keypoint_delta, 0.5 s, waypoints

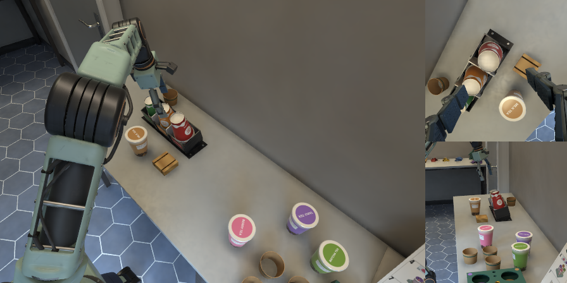R -138 592 653, 19 97 18, 8 17 -98, 99. Base. Camera 915, 5 78 63, 100 -6 0

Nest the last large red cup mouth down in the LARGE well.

done
